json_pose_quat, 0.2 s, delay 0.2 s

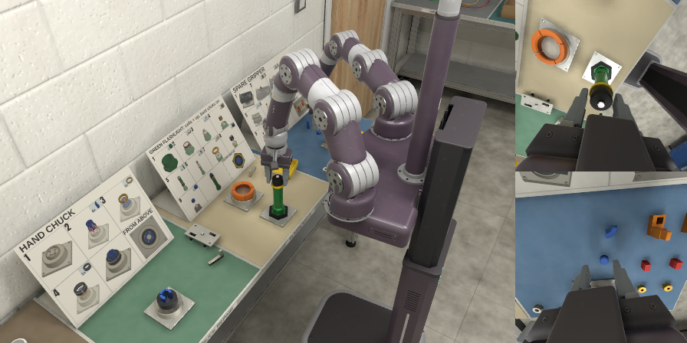R 434 -501 52, -1 1 -100, 0 -100 -1, 42. L 367 12 167, -1 0 -100, -98 -21 1, 48. Base. Camera -197 1077 1221, 39 -66 -64, -88 -48 -5
{"right": {"position": [0.434, -0.501, 0.052], "rotation": [0.003, -1.000, 0.000, 0.006], "gripper": 0.042}, "left": {"position": [0.367, 0.012, 0.167], "rotation": [0.001, 0.779, -0.627, -0.002], "gripper": 0.048}, "base": [0.000, 0.000, 0.000]}

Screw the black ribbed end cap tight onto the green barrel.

{"left": {"position": [0.367, 0.012, 0.166], "rotation": [0.003, 0.982, -0.190, -0.003]}}
